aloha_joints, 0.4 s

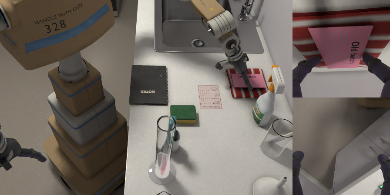R joints 130 1 135 77 54 48 103, 455 -427 1107, 0 0 -100, 0 100 0, 126, tips 0 -74 146, 0 74 147. L joints 90 22 -123 41 -56 -7 71, 611 456 943, 38 39 -84, -71 70 0, 74, tips 0 46 146, 0 -45 146. Torso joints 568. Camera 913 -405 1805, -46 44 -77, 69 72 0
[1.578, 0.380, -2.146, 0.713, -0.971, -0.125, 1.242, 0.59, 0.000, 0.046, 0.146, 0.000, -0.045, 0.146, 2.262, 0.015, 2.351, 1.342, 0.943, 0.830, 1.791, 1.00, 0.000, -0.074, 0.146, 0.000, 0.074, 0.147, 0.568]

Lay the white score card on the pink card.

[1.591, 0.383, -2.142, 0.724, -0.983, -0.127, 1.243, 0.61, 0.000, 0.048, 0.146, 0.000, -0.047, 0.146, 2.262, 0.015, 2.351, 1.342, 0.943, 0.830, 1.791, 1.00, 0.000, -0.074, 0.146, 0.000, 0.074, 0.147, 0.568]
